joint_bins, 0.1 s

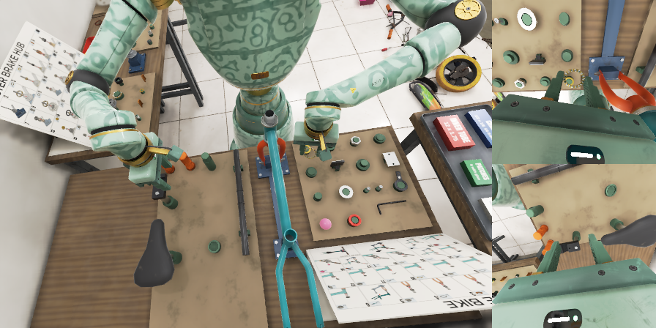R joints 64 46 -48 100 123 -140 5, 494 -288 273, 0 0 -100, 100 1 0, 54. L joints 86 32 -103 107 100 -89 90, 428 116 158, 1 -1 -100, -25 -97 0, 38. Torso joints 322. Base. Camera 746 -36 787, -44 -7 -90, 10 99 -13

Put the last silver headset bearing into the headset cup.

128 128 128 128 128 128 128 125 139 127 130 134 141 122 135 0 128 128 128 128
